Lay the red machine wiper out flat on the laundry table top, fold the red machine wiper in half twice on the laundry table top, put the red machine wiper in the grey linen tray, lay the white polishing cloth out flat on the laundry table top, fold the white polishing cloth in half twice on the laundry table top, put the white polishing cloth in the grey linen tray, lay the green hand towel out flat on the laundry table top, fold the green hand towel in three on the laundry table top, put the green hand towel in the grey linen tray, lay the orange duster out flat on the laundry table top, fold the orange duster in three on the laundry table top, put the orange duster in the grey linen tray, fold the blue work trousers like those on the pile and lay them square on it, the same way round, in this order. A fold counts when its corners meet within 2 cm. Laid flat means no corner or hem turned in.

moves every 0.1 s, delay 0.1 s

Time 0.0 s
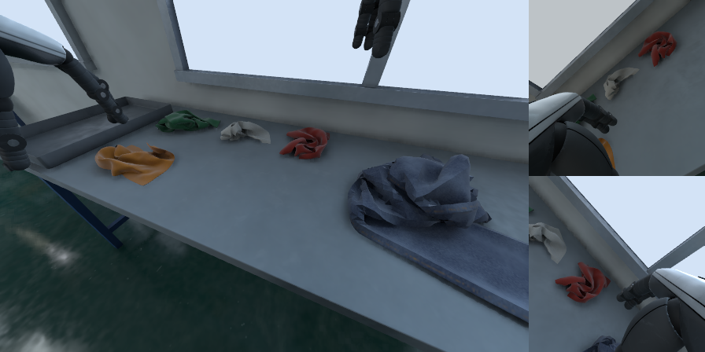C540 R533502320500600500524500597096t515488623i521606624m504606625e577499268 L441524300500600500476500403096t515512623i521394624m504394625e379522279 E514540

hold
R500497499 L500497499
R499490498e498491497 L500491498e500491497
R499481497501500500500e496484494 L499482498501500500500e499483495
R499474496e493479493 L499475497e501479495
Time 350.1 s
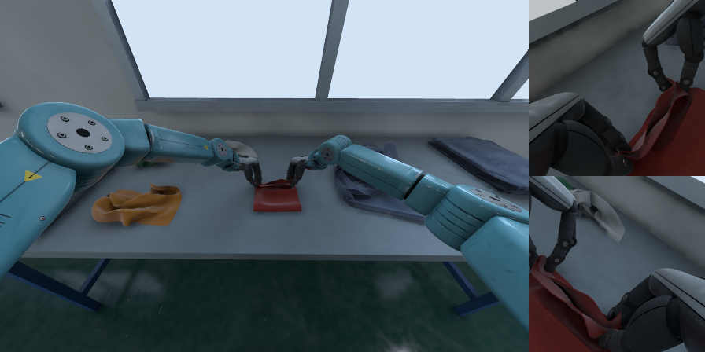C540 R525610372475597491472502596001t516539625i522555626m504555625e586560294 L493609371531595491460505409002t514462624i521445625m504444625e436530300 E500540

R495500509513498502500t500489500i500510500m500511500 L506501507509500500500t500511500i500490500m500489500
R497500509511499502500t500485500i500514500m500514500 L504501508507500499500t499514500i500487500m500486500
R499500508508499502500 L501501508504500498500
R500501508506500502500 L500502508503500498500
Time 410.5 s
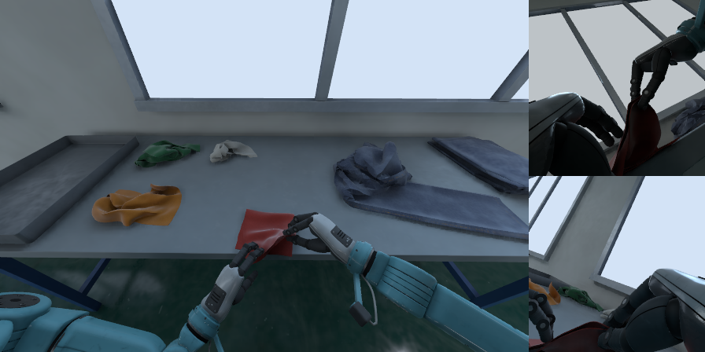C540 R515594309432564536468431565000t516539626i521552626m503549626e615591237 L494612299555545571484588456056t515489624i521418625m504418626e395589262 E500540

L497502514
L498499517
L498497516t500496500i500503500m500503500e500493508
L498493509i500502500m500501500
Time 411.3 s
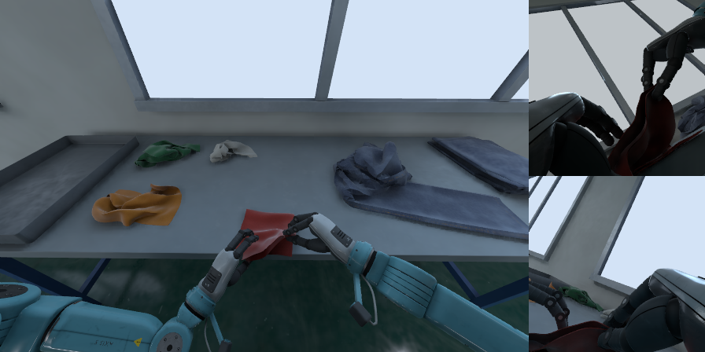C540 R515594309432564536468431564000t516539626i521552626m503549626e616591237 L491608307555545570484588456049t515484624i521420625m504419626e392584265 E500540

Lt500493499i500505499m500502499
Lt500499500i500502500m500502500
Lt500496500i500504500m500503500
Lt500503500i500499500m500501500
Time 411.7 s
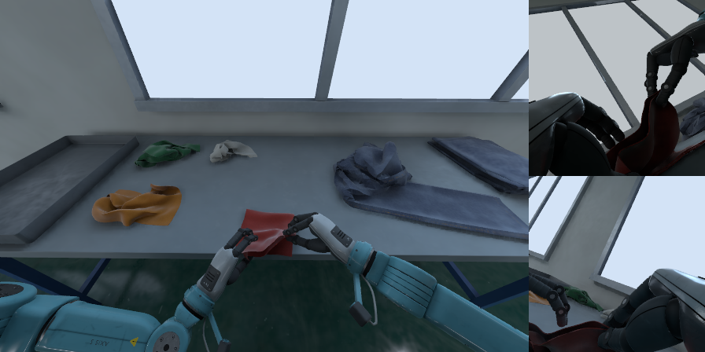C540 R515594309432564536468431565000t516539626i521552626m503549626e615591237 L491607307555545571484588456041t515480624i521425625m504423625e392584265 E500540

Lt500503500i500499500
hold
hold
hold
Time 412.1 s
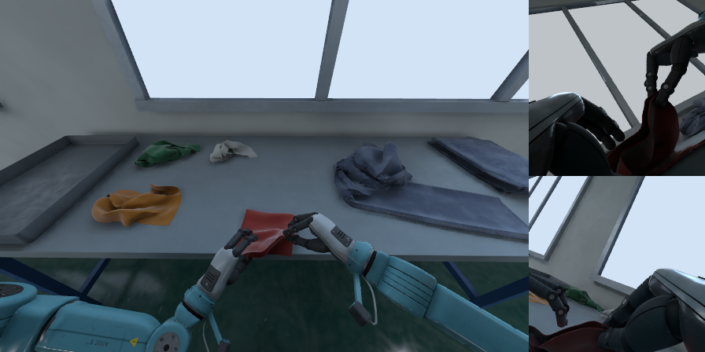C540 R515594309432564536468431565000t516539626i521552626m503549626e615591237 L491607307555545571484588456044t515483624i521424625m504424625e392584265 E500540

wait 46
L499500497
L498501494
L497501492
L498501492
L499501495
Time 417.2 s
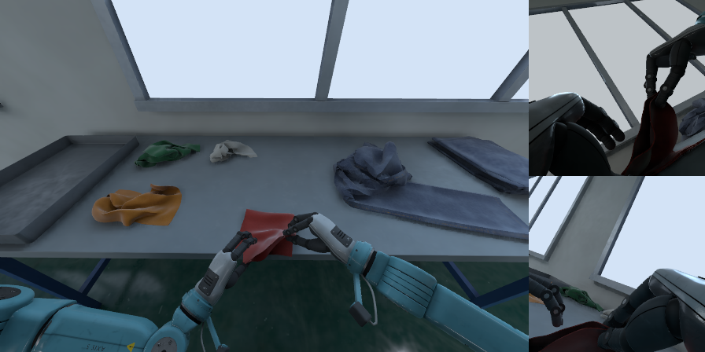C540 R515594309432564536468431565000t516539626i521552626m503549626e615591237 L490607304555545571484588456044t515483624i521424625m504424625e391584264 E500540

hold
L500499503
L501499505
L501499507
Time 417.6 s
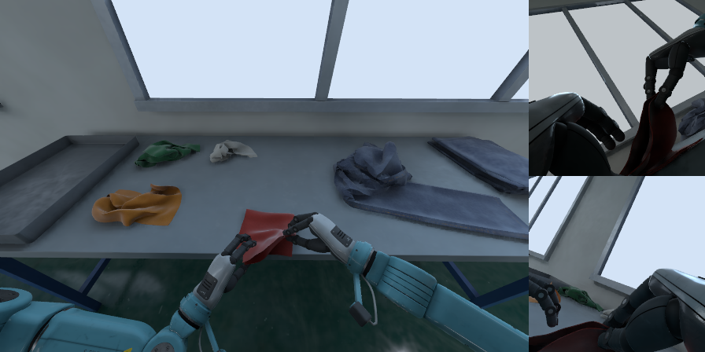C540 R515594309432564536468431565000t516539626i521552626m503549626e615591237 L490607304555545571484588456044t515483624i521424625m504424625e391584263 E500540

L501499507
L500498506
L500498505
L500497504
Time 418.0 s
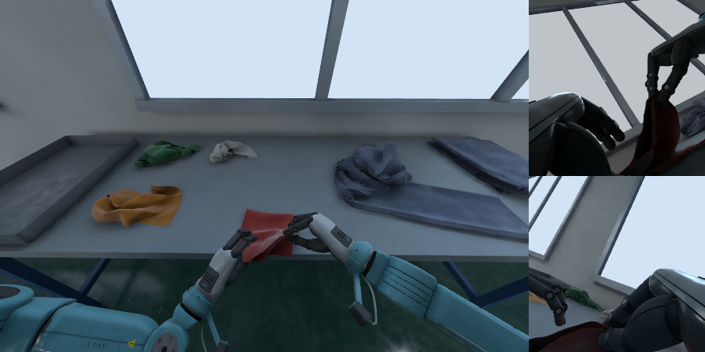C540 R515594309432564536468431565000t516539626i521552626m503549626e615591237 L490607306555545571484588456044t515483624i521424625m504424625e391583264 E500540

L500498504e501496505
hold
L500500501
hold
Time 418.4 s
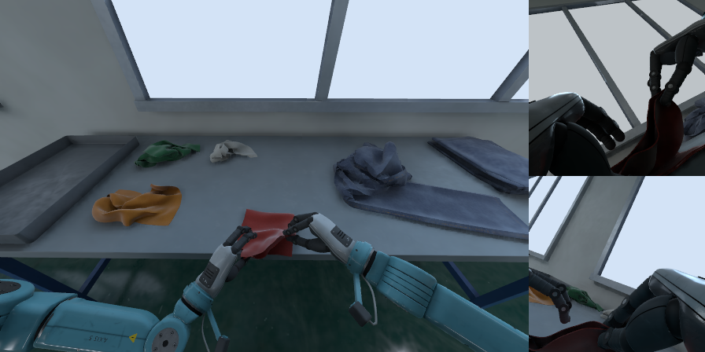C540 R515594309432564536468431565000t516539626i521552626m503549626e615591237 L490606308555545571484588456044t515483624i521424625m504424625e391582265 E500540

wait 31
L500502499t500496500i500504500m500504500
L500503498t500494500i500503500m500502500
L500504498t500499500i500501500
L499505498t500495500i500505500m500505500
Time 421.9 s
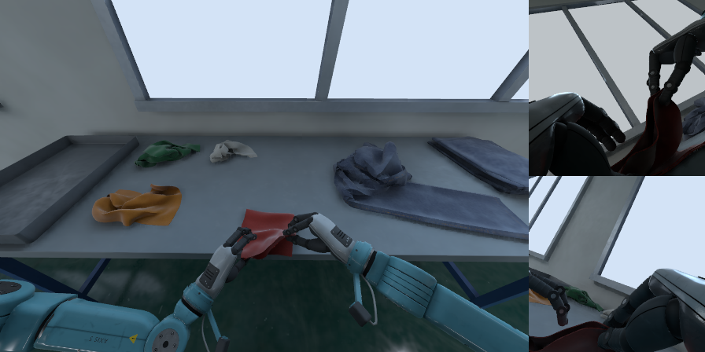C540 R515594309432564536468431565000t516539626i521552626m503549626e615591237 L490607307555545571484588456037t515479624i521427625m504426625e391583265 E500540

L499505498t500491500i500510500m500511500
L499504498t500496500i500503500m500501500
L499504499t500501500i500501500m500501500
L499505499t500498500i500504500m500505500
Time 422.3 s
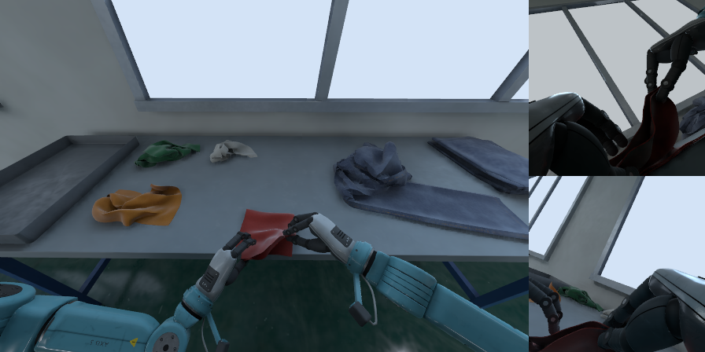C540 R515594309432564536468431565000t516539626i521552626m503549626e615591237 L490609307555545571484588456026t515473624i521433625m504432625e391584264 E500540

L500505498i500505500m500505500
L500504498t500498501i500505500m500505500
Lt500498501i500505500m500505500
Li500505500m500505500
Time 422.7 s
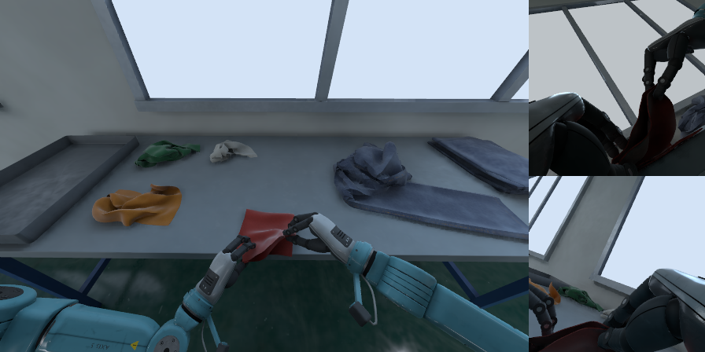C540 R515594309432564536468431565000t516539626i521552626m503549626e615591237 L490610306555545571484588456016t516468624i521438625m504437625e392584264 E500540

L500501500t500497500i500505500m500505500
L499500501499500500500t499496500i500505500m500505500
R500499501500501500500 L498493505495503501500t499496500i500505500m500505500
R501499502499502499500 L496486510492506502500t500496500i500506500m500506500
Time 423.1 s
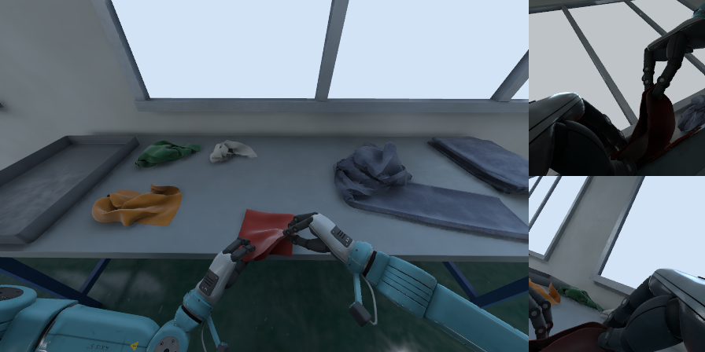C540 R515594309432564536468431565000t516539626i521552626m503549626e615591237 L489610306555546570484588455006t515465624i521444626m504444626e390583264 E500540

R501500502499502499500 L495482512490507503500t500496500i500506500m500506500
R501500503499502499500 L495482512489507503500t500495500i500507499m500506500
R501500503499502499500 L496482511489508503500t500494500m500506499
R501499504498502499500 L496482511489508502500t500494498i499505498m500503498e487469505
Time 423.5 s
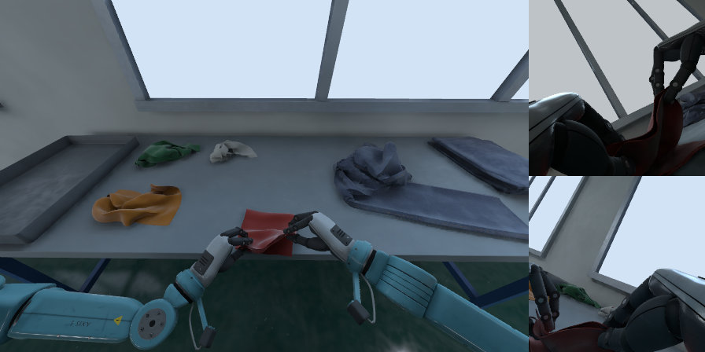C540 R516594310434566537469432566000t516539626i521552626m503549626e615592237 L488604310559558556475579444000t515464625i522449626m504449627e384571266 E500540

R501498506498503498500 L496484512490506502500t502482494i498513495m501507496
R501497508498504497500 L496486514491504503500t503472488i497520491m501510494
R501496510498505497500 L496486515492503503500t504468485i497523489m501511494
R500496511497505498500 L497486515493503502500
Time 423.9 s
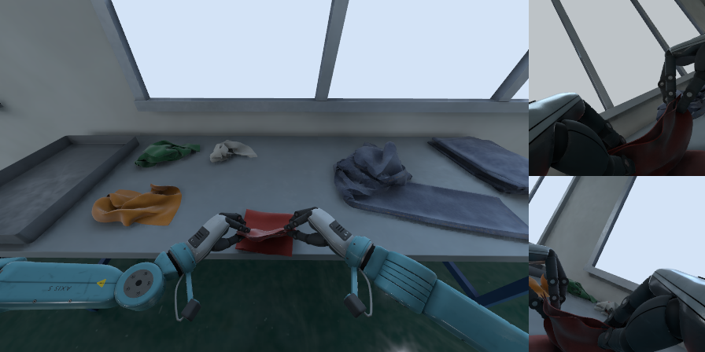C540 R516593313438569538470435570000t516539626i521552626m503549626e613593240 L486597315561567542468570436000t515463625i522450626m503451625e380560268 E500540

R500495511497505498500 L496486516493503502500
R501496510498504498500 L496487516493503503500
R501497507499503498500 L497492510
L499497503
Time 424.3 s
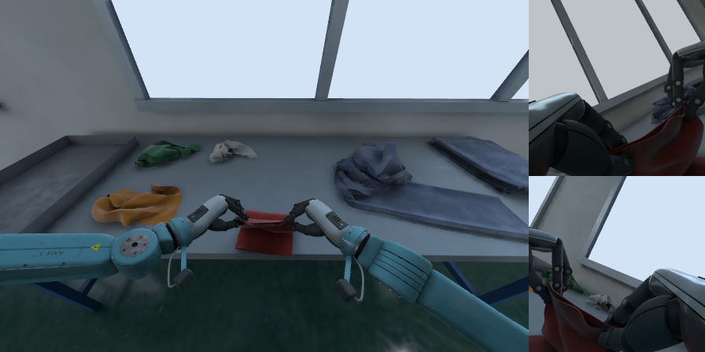C540 R516592317442572539473438574000t516539626i521552626m504547626e610594244 L485592321560573533463562431000t515463625i522450626m503451625e380552270 E500540

hold
R502500500
hold
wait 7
R502491509497500498500 L499490509497501502500
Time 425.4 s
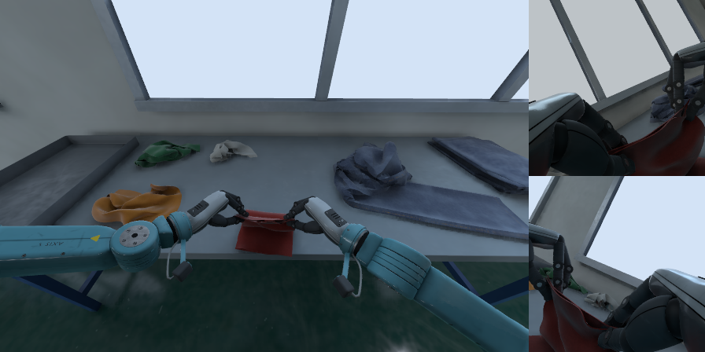C540 R516591318443572539473438574000t516539626i521552626m504547626e610594245 L485592321560573532462562431000t515463625i522450626m503451625e380552270 E500540

R503481517494501497500 L500481517494502503500
R504475521493501496500 L501476522493503504500e508459513
R503475520493501495500 L501476521493503505500
R503475520493501495500 L500475521494503505500
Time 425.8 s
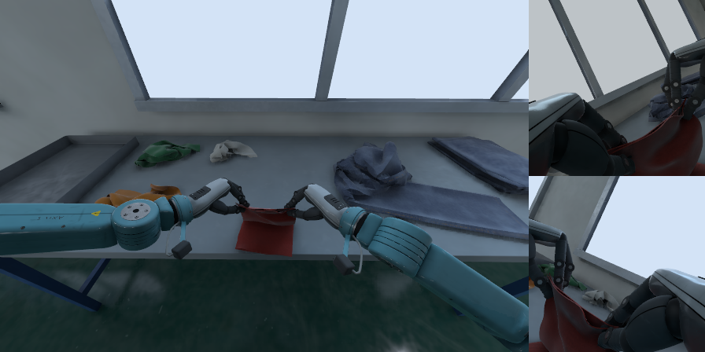C540 R517586323445576535472444578000t517539626i521552626m504547626e610590254 L486586326559577525459556428000t515463625i522450626m503451625e382543274 E500540

R503478521493501495500 L501477521493503505500
R504484525493501496500 L502483525493501505500
R504490527493501496500 L503490528494500506500
R505495529493501495500 L503495530495499506500
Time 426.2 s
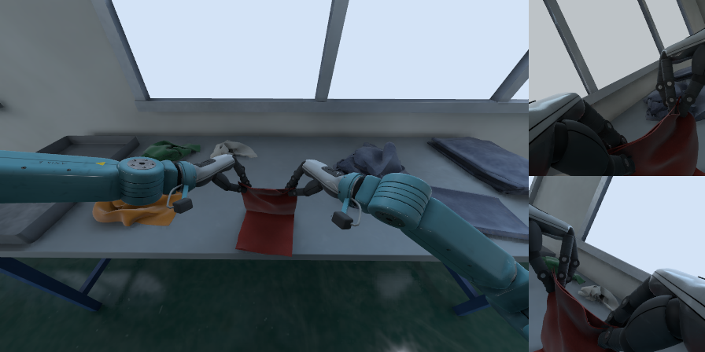C540 R517577332450582527470454584000t517539626i521552626m504547626e607582268 L487577335555582515453545425000t515463625i522450626m503451625e389525279 E500540

R504496529493501495500 L503496531495499506500
R504496529493501495500 L502497530494499506500
R504497529493501496500 L502498530494499507500
R505505530494502496500 L502506531495498506500
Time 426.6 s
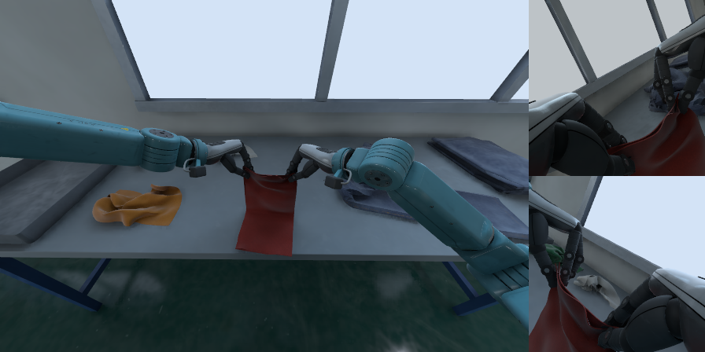C540 R519575343456588519468465588000t517539626i521552626m504547626e602576277 L489575347548587508450535421000t515463625i522450626m503451625e402512284 E500540

R506515531495502496500 L501514532496498506500
R505520532495502496500 L501521533496498506500
R506519532495503496500 L501521533496498506500
R506520531494503496500 L502520531496497506500e532516516
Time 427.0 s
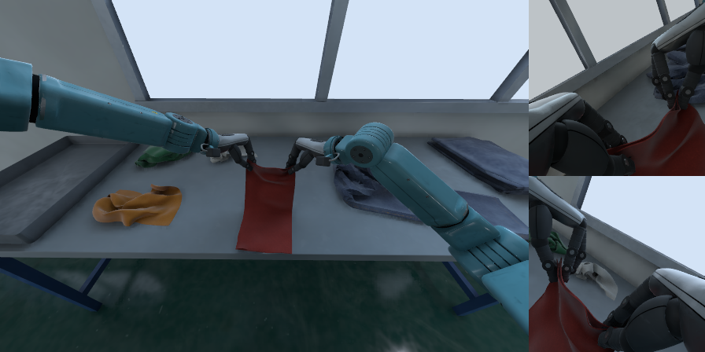C540 R520581357461592511468476592000t517539625i521552626m504547626e594572285 L490581361541591502449524417000t515463625i522450626m503451625e423509292 E500540

R506520530495503496500 L501520529496497506500e524523515
R505520526497502496500e488495510 L500521525
R505520522499502497500 L499522521499498503500
R505517520500502498500 L499520518500498503500
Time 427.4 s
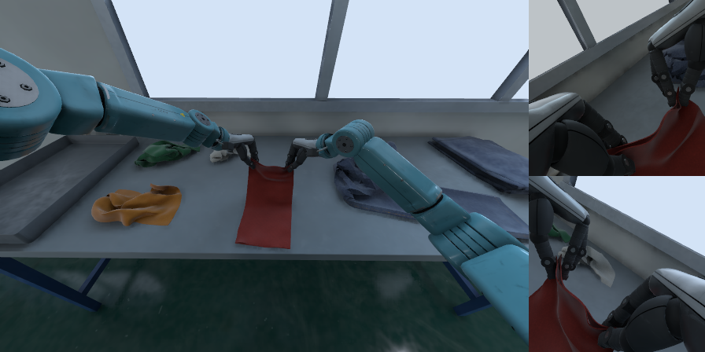C540 R521587366465594506470483594000t517540625i521552626m504547626e589570288 L491587370536593498450517415000t515463625i522450626m503451625e430515296 E500540

R505520518499502498500 L499522517
R505521519499502497500 L499522519501498503500
R505521519500502497500 L499522519501498503500
R505520518500502498500 L500520518500498503500
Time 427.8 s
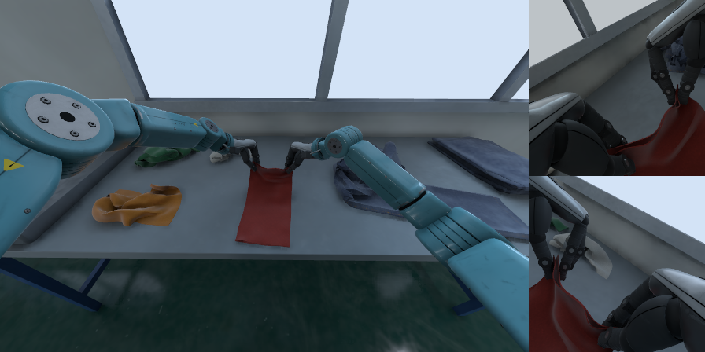C540 R522595374467594505471485595000t517540625i521552626m504547626e584570290 L492595378534594498452515414000t515463625i522450626m503451625e436525299 E500540

R506520517500502498500 L499520517
R505514511 L498514512
hold
hold
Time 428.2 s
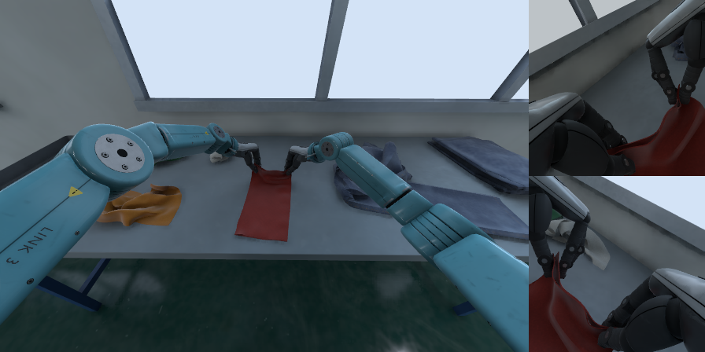C540 R522602380469595505473486595000t517540625i521552626m504547626e579570292 L493602384532595498453514413000t515463625i522450626m503451625e443538301 E500540

hold
R504502501500501499500
R504502501
hold
R502497497501500499500 L495498497501500501500
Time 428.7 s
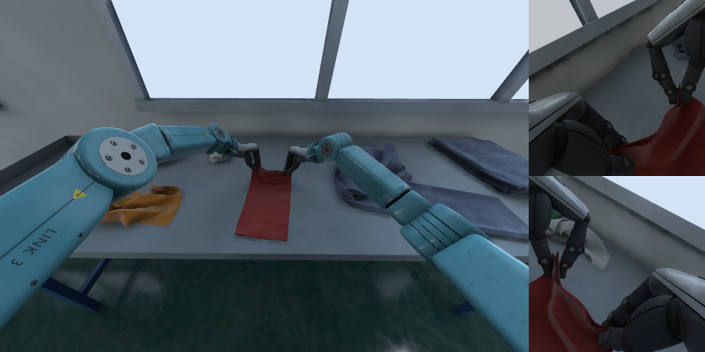C540 R522602381469595505473486595000t517540625i521552626m504547626e579570292 L493602384532595498453514413000t515463625i522450626m503451625e443538301 E500540

R500490491502500501500 L493491491503501500500e476480499
R499485485504500502500 L492485485504503498500e467475497
R498484483504500502500 L492484483504504497500e467477495
R497486483504499502500 L491486484504503498500e470481494
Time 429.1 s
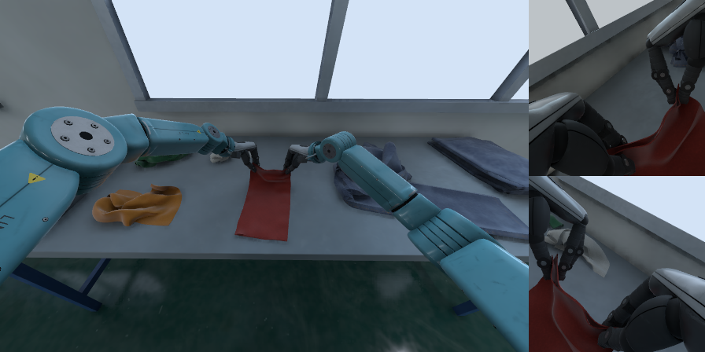C540 R521597376467594510473481594000t517540625i521552626m504547626e584572290 L491596379535594501451519415000t515463625i522450626m503451625e433529300 E500540

R497485483504499502500 L491485484504503498500
R497485481505499502500 L491485482504503497500
R499489479505499502500 L492490479504502496500
R500493478505499503500 L493493478504502496500
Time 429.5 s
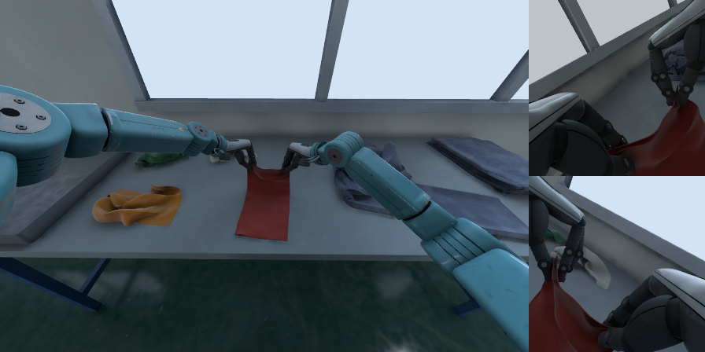C540 R518591368463592515472473592000t517539625i521552626m504547626e589575286 L488591372540592505450527418000t515463625i522450626m503451625e420524296 E500540

R501493477505499503500 L495494478505502496500
R500492477506499503500 L495494478505502496500
R500493477506499503500 L495495478504502496500
R500498476506499504500 L494499477505502495500
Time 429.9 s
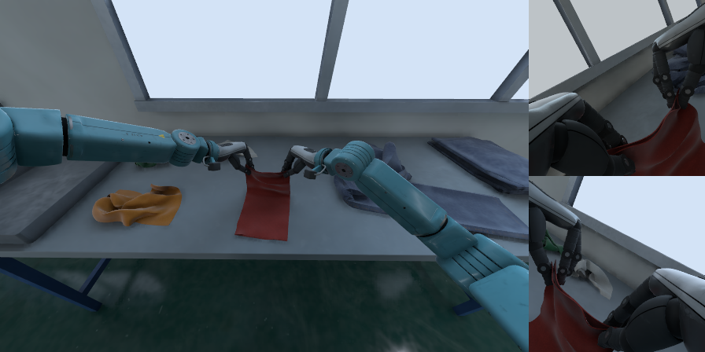C540 R517587358459588522472464589000t517539625i521552626m504547626e595579280 L487587363546588510450535421000t515463625i522450626m503451625e408524292 E500540

R500505473508498505500e518515477 L494506473507502493500
R499510469510498505500 L493511470509503492500
R498511467511497505500 L493512468509503492500
R499510471510497505500 L494511472509501493500
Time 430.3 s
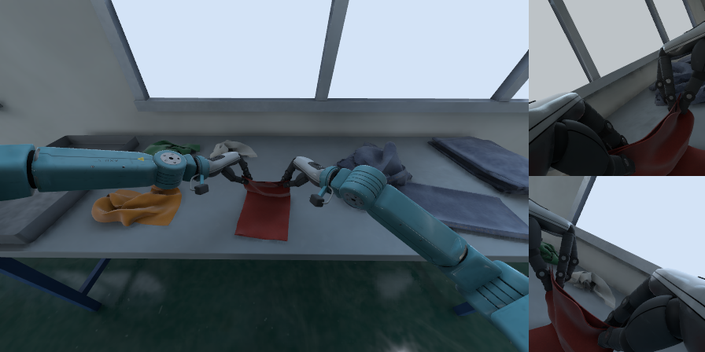C540 R516589348453582531473453584000t517539625i521552626m504547626e600584272 L486589352554583517451547427000t515463625i522450626m503451625e397533287 E500540

R500512478508498504500 L495513478507499495500
R500514484507498502500 L496514484506498496500
R500514486506498502500 L496514485506497496500
R500513485506499502500 L496514485506497496500
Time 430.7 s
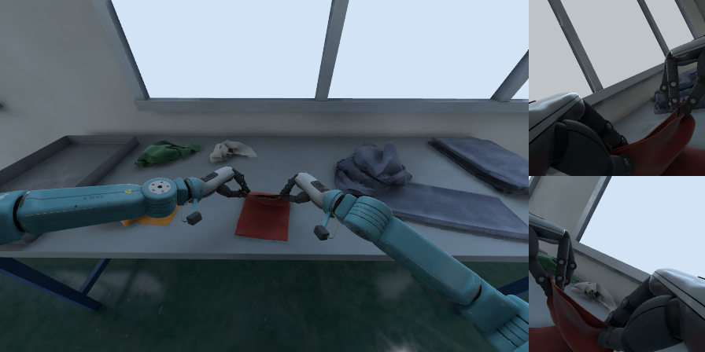C540 R515594339447575539473441576000t517539625i521552626m504547625e603593259 L484594343560576527457558431000t515463625i522450626m503451625e386553277 E500540

R499513485506499502500 L496515485506497497500
R499515485507499502500 L497516486506497497500
R499517486507499502500 L497517487506497496500e497532480
R499517486507499502500 L497517487507497496500
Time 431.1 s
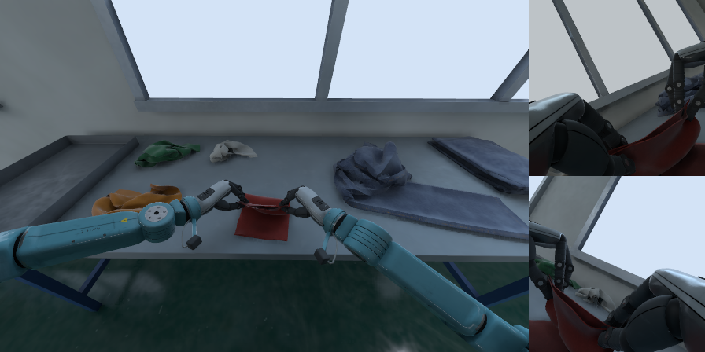C540 R514600333444570545474434570000t517539625i521552626m504547625e602599249 L483600338562570535463566435000t515463625i522450626m503451625e384566270 E500540

R499518487507500502500 L497517487507497497500
R500515490505500502500 L498514489505498497500
L499507495503499498500
hold
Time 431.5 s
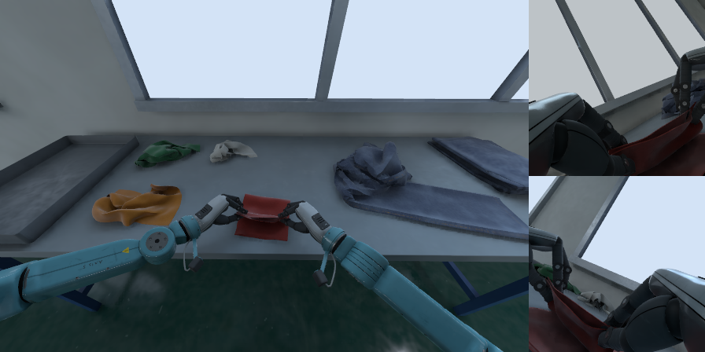C540 R514605329442565550475428565000t517539625i521552626m504547625e600603241 L483605334564565542467572438000t515463625i522450626m503451625e384575263 E500540

hold
hold
R500502496501500500500 L499502496501500500500
R500505492502500501500 L499505492
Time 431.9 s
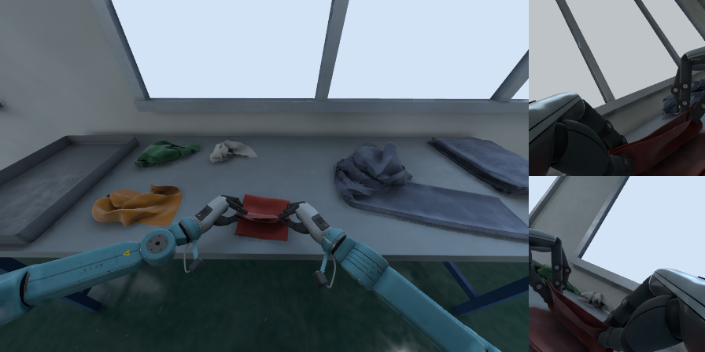C540 R514606329442565550475428565000t517539625i521552626m504547625e600603241 L483606334564564542467572439000t515463625i522450626m503451625e384577262 E500540

R500506490502501501500 L498506491502500499500
R500506491502501501500 L498506491
R499506492 L498506492501501499500
R499505492 L498505492
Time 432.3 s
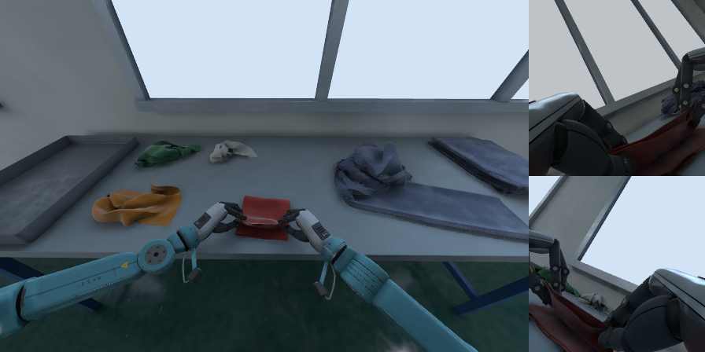C540 R514608325442563552477426563000t517539625i521552626m504547625e598605235 L482608330564563544468574441000t515463625i522450626m503451625e384580258 E500540

R500504492 L499506493
R500504493 L499505493
R500503496
hold
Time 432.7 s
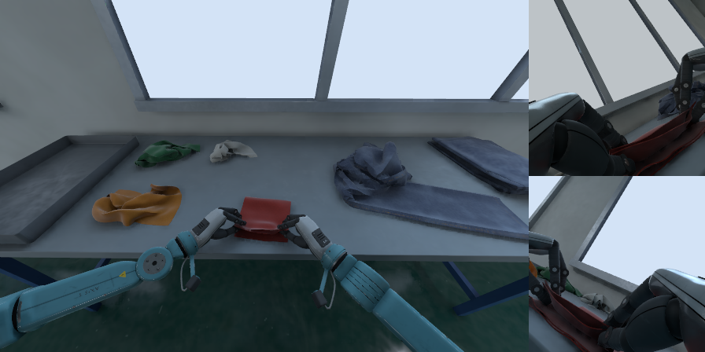C540 R513610323442562552477426563000t517540625i521552626m504547625e597606231 L482610327565562543468574441000t515463625i522450626m503451625e384582255 E500540

L499501500
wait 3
R500500501t502530487i498481491m501492495 L500500501t503471487i496519491m502508495
R500499502t500520493i499488495m501497497 L500498502t502480493i498511495m502504497
R499498503t499502498i500501499m500508500 L500497503t500497498i499495500m501493499
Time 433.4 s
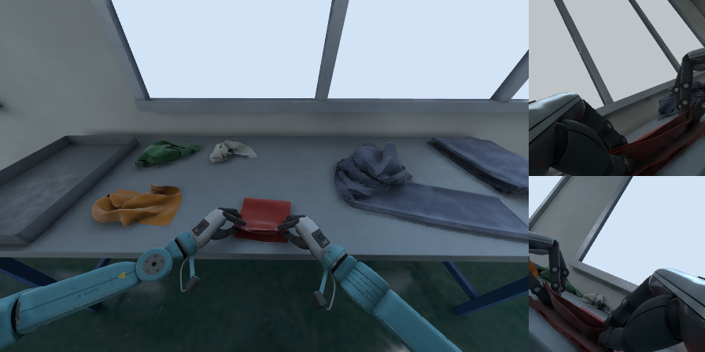C540 R513610322442562552477426563000t517540625i521552626m503546625e597606231 L482610327565562543468574441000t515463625i523450626m503451625e384582255 E500540

R499497503t498502499i499499499m501505500 L501496503t500497499i499497500m500496500
R498496503t498495499i499503498m501510500 L501495503t499503499i498491500m500491500
R499496502t498498499i499500498m501506500 L500495503t499502500i498496499m500494501
R505497500t499492499i500506498m501510500 L494497502t499508500i499492499m500491500
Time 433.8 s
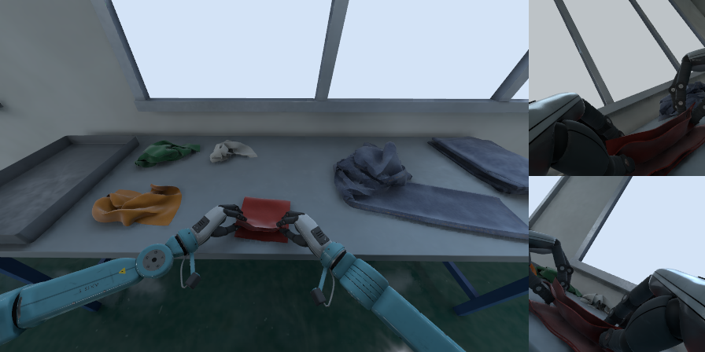C540 R513609324442563552477426563000t515539625i521555626m504553625e597606233 L482609328565563543468574441003t516462624i522444626m504445625e384581256 E500540

R512499497t500497500i500503500m500503500 L487499500t500503500i500498499m500498500
R516499495t500493500i500508501m500506500 L483500499t500507500i501494500m500494500e492497489
R516498495500499500500i500505501m500503500 L483498499500500501500t500503500i500498500m500498500
R515492496495495498500t500491500i500509500m500508500 L485491500496503504500t500508500i500493500m500493500
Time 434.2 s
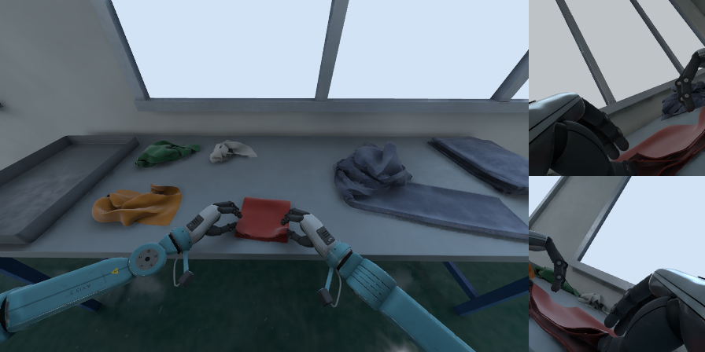C540 R517608323442562552477426563013t515533624i521560625m504561625e601604231 L478608329565563543468574441015t515468624i521438625m504438625e382580253 E500540

R512485497490490495500t500497500i500502500m500502500 L488484500492507508500t500503500i500498500m500498500
R511482498488489494500t501494500i500506500m500506500 L490481499491508510500t500507500i500493500m500493500
R510483497489490495500t501491500i500508500m500508500 L490483498491507509500t500508500i500492500m500492500
R508487497491493496500 L490487497493505507500
